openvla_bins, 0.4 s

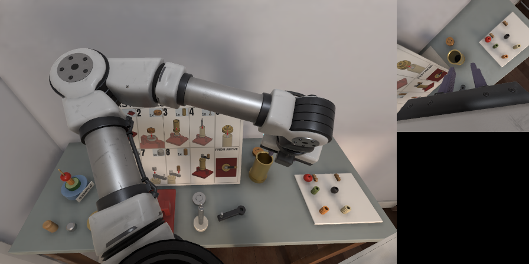R 217 59 507, 20 34 92, 88 34 -32, 37. Base. Camera 1437, 0 -68 -73

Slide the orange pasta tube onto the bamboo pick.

185 164 135 134 136 133 75 128 128 128
